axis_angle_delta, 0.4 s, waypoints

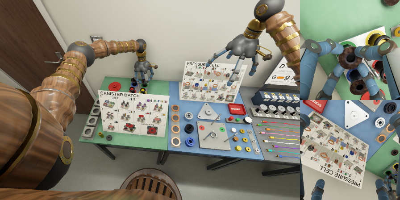R 750 -215 1236, 0 0 -100, 0 100 0, 195, tips 0 -110 179, 109 0 179, 0 109 179, -109 0 179. L 792 292 935, -16 -12 -98, -78 -59 20, 36, tips 0 27 176, 33 1 177, -1 -29 177, -33 3 178. Base. Camera 107 22 1716, 54 18 -82, 31 -95 0

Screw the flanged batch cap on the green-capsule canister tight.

right position: 0.1 0.0 -0.1; thumb: 0.0 0.0 0.0; index: 0.0 0.0 0.0; middle: 0.0 0.0 0.0; ring: 0.0 0.0 0.0
left position: -0.9 -0.6 -2.3; rotation: 0.53 -0.85 -0.06 0.6; gripper: 2.2; thumb: 0.0 -1.8 -1.0; index: -3.1 -0.1 -1.7; middle: 0.1 2.9 -1.7; ring: 3.3 -0.2 -1.9
base: 0.0 0.0 0.0
